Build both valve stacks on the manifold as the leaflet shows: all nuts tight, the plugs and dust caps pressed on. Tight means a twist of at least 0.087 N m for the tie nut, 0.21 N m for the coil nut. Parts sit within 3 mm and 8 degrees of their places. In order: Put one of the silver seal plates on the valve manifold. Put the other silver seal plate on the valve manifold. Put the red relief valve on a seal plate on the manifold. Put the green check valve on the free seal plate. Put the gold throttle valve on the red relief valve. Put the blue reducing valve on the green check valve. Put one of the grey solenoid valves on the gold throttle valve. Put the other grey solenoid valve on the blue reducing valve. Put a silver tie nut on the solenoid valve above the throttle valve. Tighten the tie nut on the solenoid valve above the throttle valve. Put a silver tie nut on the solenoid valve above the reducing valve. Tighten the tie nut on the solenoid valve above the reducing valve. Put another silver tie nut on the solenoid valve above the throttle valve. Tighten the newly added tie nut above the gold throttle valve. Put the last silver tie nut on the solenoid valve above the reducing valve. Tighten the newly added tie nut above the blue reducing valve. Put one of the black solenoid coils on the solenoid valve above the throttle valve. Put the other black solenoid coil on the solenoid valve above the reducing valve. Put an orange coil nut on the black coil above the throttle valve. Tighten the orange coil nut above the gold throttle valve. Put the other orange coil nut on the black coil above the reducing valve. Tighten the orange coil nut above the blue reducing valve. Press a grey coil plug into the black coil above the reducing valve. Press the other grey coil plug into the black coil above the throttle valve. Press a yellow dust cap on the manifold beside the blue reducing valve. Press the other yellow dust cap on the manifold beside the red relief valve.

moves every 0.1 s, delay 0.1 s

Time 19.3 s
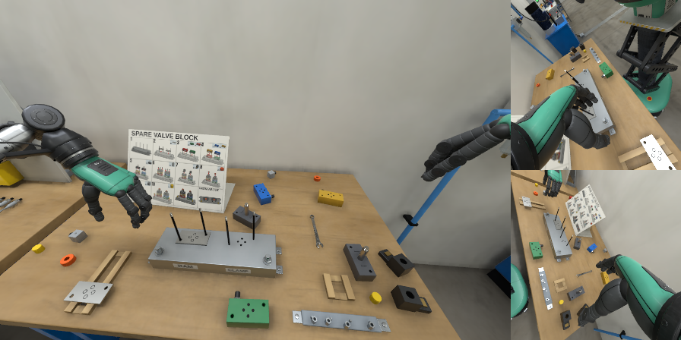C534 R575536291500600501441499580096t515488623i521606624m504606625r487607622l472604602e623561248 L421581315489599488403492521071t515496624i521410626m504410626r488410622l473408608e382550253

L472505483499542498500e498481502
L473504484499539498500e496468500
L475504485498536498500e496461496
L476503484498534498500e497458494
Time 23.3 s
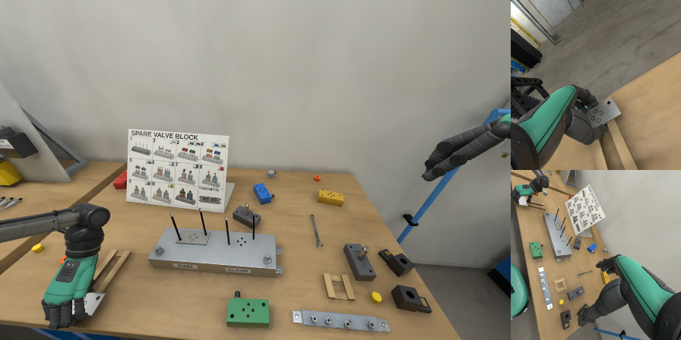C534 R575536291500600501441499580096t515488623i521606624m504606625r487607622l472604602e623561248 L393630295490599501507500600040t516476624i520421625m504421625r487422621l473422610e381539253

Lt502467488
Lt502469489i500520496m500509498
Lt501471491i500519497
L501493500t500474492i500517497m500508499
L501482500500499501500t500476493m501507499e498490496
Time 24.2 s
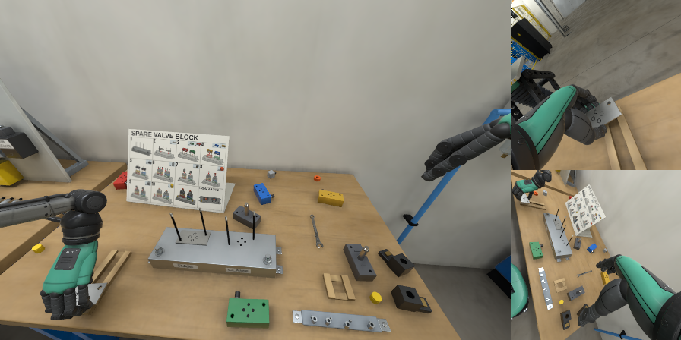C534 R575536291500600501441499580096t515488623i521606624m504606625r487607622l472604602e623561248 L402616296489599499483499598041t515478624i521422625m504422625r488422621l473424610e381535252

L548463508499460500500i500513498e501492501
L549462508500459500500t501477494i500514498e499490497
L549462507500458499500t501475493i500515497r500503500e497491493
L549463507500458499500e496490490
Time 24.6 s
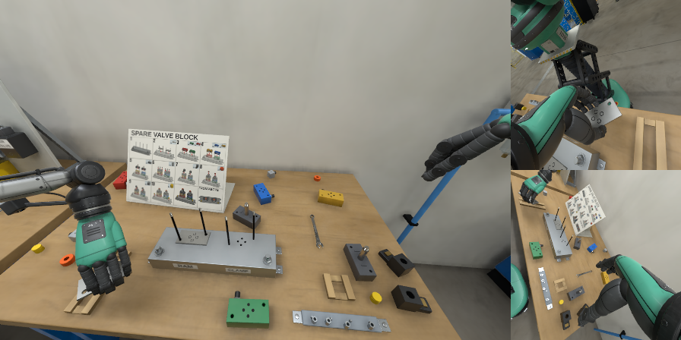C534 R575536291500600500441500580096t515488623i521606624m504606625r487607622l472604602e623561248 L422601299491599493431499573041t515478624i521422625m504422625r488422621l473424610e380531251

L550462507500458499500
L550462507500458499500
L549463507500458500500
L549463507500459500500
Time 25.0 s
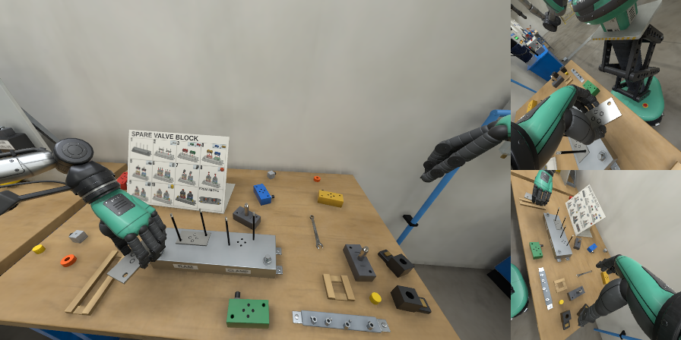C534 R575537291500600500440499580096t515488623i521606624m504606625r487607622l472604602e623562248 L443586302496599489402499521041t515478624i521422625m504422625r488422622l473424610e379528246

L549463507501458499500e499485490
L550463507501458499500e502479494
L549466508501458499500e508475502
L548471511501458500500e513468508
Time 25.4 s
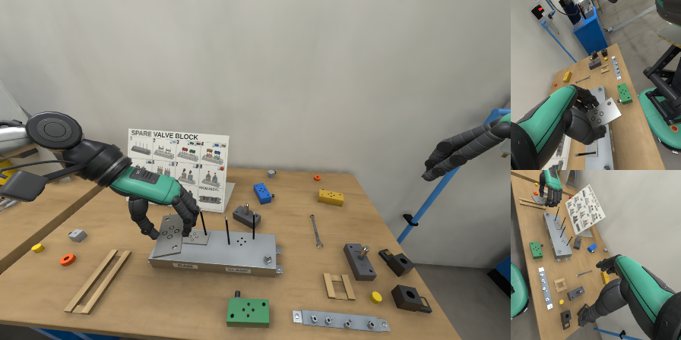C534 R575536291500600501441499580096t515488623i521606624m504606625r487607622l472604602e623561248 L464571305503599489407499463041t515478624i521422625m504422625r488422622l473424610e380519245

L542487518501459500500e520464515
L535510527501461499500e528464523
L529525534501463499500e536468531
L527530536502463500500e539479538
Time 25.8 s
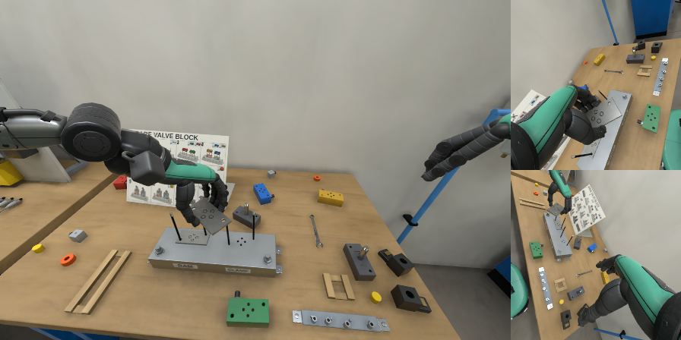C534 R575536291500600501441499580096t515488623i521606624m504606625r487607622l472604602e623561248 L479573315508599492441499419041t515478624i521422625m504422625r488422622l473424610e391505254

L526529536502464500500e543490542
L525526532502468499500
L521521527502473499500
L515515518502481500500
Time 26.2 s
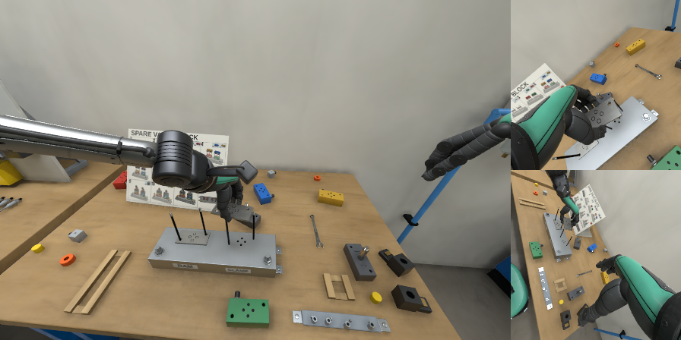C534 R575536291500600501441499580096t515488623i521606624m504606625r487607622l472604602e623561248 L489584328511599497482499402041t515478624i521422625m504422625r488422622l473424610e408503270

L509509511502488500500
L504504506501494500500
L501501502t503475493i499515497m500507498
hold
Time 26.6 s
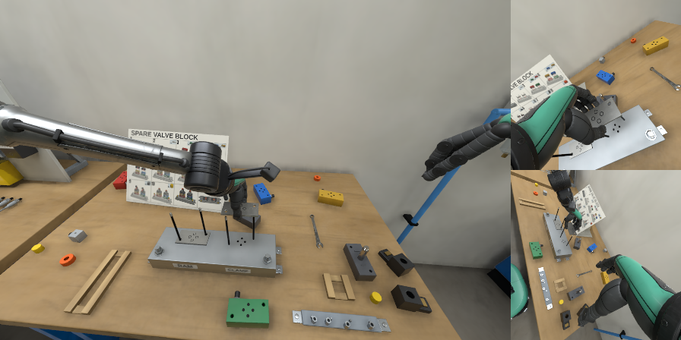C534 R575536291500600501441499580096t515488623i521606624m504606625r487607622l472604602e623561248 L491586331511599499494500400041t515478624i521422625m504422625r488422622l473424610e413504274

hold
hold
Lt501474492
L499500500
Lr500503499
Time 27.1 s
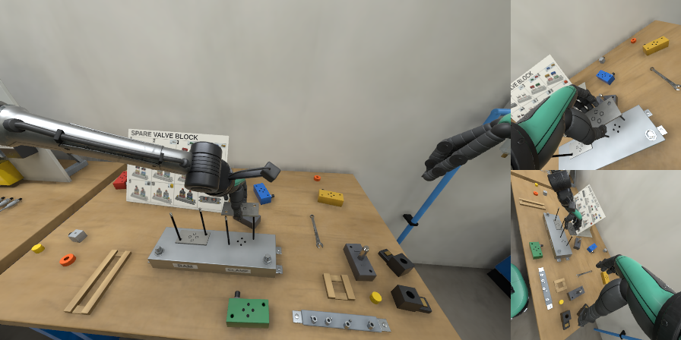C534 R575536291500600501441499580096t515488623i521606624m504606625r487607622l472604602e623561248 L491586331511599499493500400040t516478624i521422625m504422625r488422622l473424610e413504274

hold
hold
L500500499
L500502498501502501500
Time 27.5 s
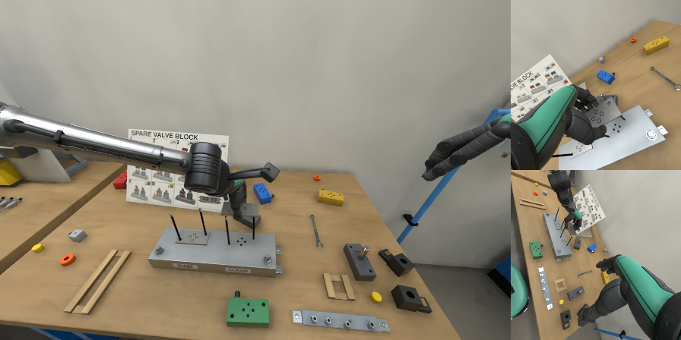C534 R575536291500600501441499580096t515488623i521606624m504606625r487607622l472604602e623561248 L491587331511599499493500400040t516478624i521422625m504422625r488422621l473424610e413504274

L499504498501503501500
L499504498501503500500
L499503498501502500500
L500502499
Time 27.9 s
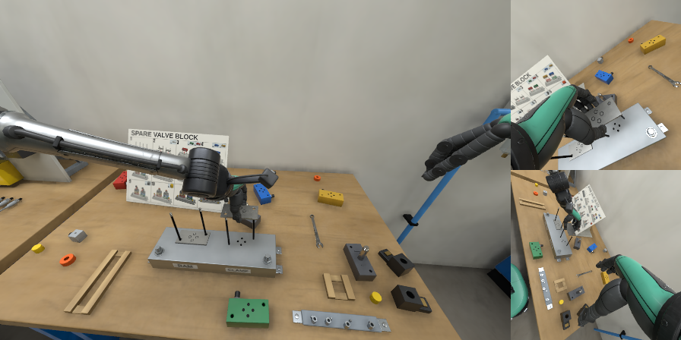C534 R575536291500600501441499580096t515488623i521606624m504606625r487607622l472604602e623561248 L491588331510599500490501401040t516478624i521422625m504422625r488422621l473424610e412505274

L500503499
L500503500
L500504500
L500504500
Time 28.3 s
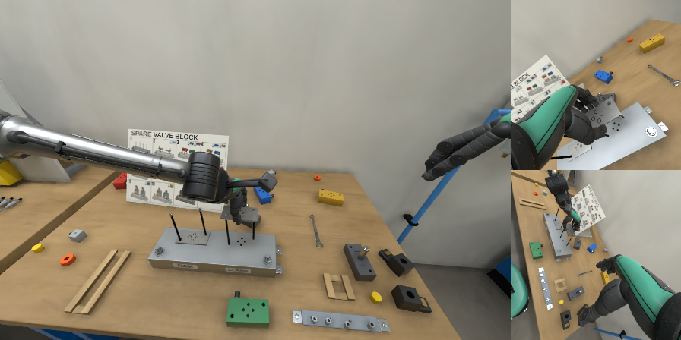C534 R575536291500600501441499580096t515488623i521606624m504606625r487607622l472604602e623561248 L491590331510599500489502401040t516478624i521422625m504422625r488422621l473424610e412506274

L500503499
L500501499
hold
L500500500
hold
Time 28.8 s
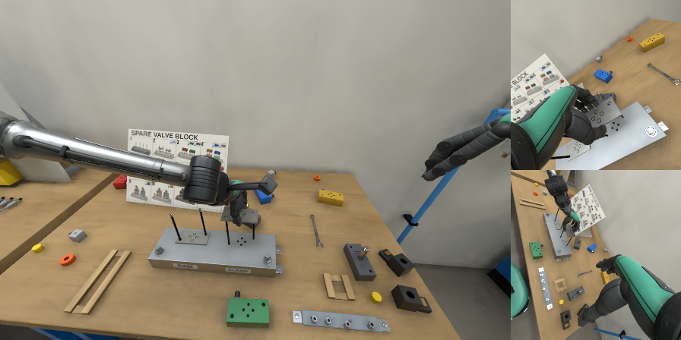C534 R575536291500600501441499580096t515488623i521606624m504606625r487607622l472604602e623561248 L491591331510599500489501401040t516478624i521422625m504422625r488422621l473424610e412506275

hold
Lt500474492i500516497r500503500
L500504500e501500501
L500514500e503506505
L500522500498500499500e503510507
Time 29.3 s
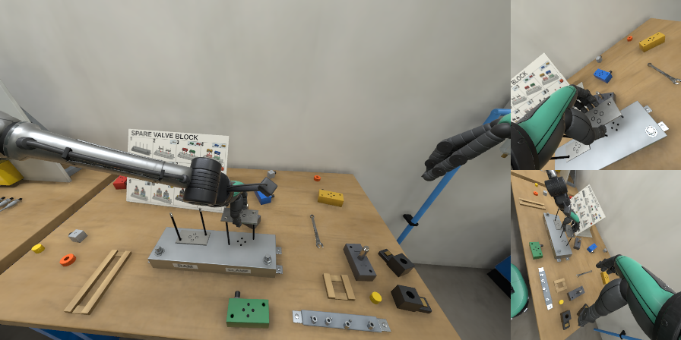C534 R575536291500600501441499580096t515488623i521606624m504606625r487607622l472604602e623561248 L491594331510599500489502401040t515478624i521422625m504422625r488422621l473424610e413507276

L500524501496500498500e504513508
L499523502493500498500e502513507
L499522502491500497500e503513507
L500520502490500497500e503510506
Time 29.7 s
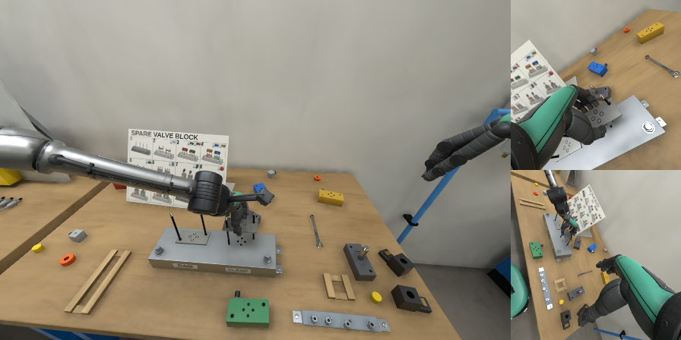C534 R575536291500600501441499580096t515488623i521606624m504606625r487607622l472604602e623561248 L491603331512599493489494401040t515478624i521422625m504422625r487422622l473424610e414511278

L500519502490500497500e501514506
L500518502492500498500e499518506
L500516501495500499500e496519505
L500512500e497516503
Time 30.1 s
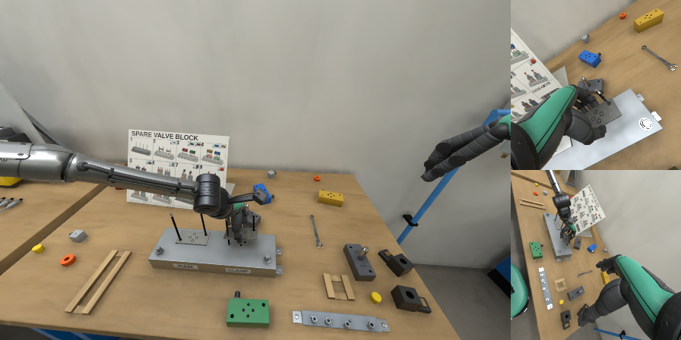C534 R575537291500600501441499580096t515488623i521606624m504606625r487607622l472604602e623561248 L491612331516597480489482402040t515478624i521422625m504422625r487422622l473424610e415518281

L500511500e499509502
L500507500
L500503500
hold
